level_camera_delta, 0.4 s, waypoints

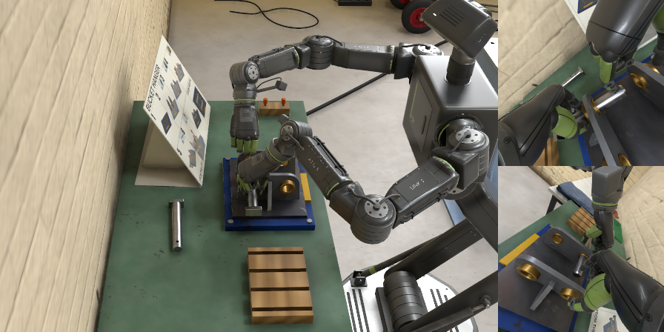R 40 1109 1486, 1 100 -1, 5 -1 -100, 41, tips 15 8 124, 15 85 125, 6 44 74, -10 40 65, -21 39 59. L 48 1137 1362, 3 100 3, 100 -4 5, 9, tips 15 -31 124, 15 -65 125, 7 -45 62, -10 -43 56, -22 -42 51. Base. Camera 2072, 2 61 79, 100 -3 0

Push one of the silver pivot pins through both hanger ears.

R501502499504500501501t500500500i500501500m500500500r500500501l500500500 L500499503500500500491t502480493i503519493m500500500r500500500l501500500 B500500500
